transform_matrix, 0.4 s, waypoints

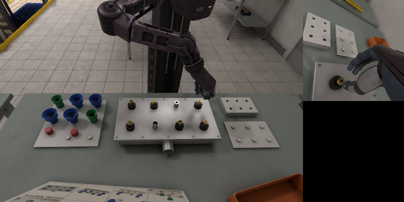R 433 -256 132, 0 0 -100, 91 41 0, 20, tips 12 23 105, 20 55 105, 5 56 105, -8 34 55, -18 33 50. Base. Camera 706 -670 583, -56 38 -74, 53 85 3
matrix: -0.413 0.911 0.002 0.433 0.911 0.413 0.004 -0.256 0.003 0.004 -1.000 0.132; gripper: 0.020; thumb: 0.012 0.023 0.105; index: 0.020 0.055 0.105; middle: 0.005 0.056 0.105; ring: -0.008 0.034 0.055; little: -0.018 0.033 0.050
base: 0.000 0.000 0.000

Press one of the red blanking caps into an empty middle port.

matrix: -0.413 0.911 0.001 0.434 0.911 0.413 0.002 -0.254 0.002 0.002 -1.000 0.132; little: -0.017 0.033 0.049
base: -0.007 -0.024 -0.043
